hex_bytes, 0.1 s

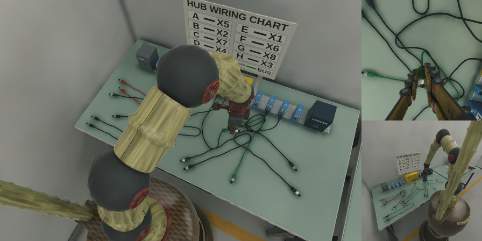R 138 959 435, 0 100 0, 22 0 98, 14. Base. Camera 1923, -8 89 45, 100 9 0

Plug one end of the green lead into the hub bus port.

7CE8AA7CD8098045E8F08800800800
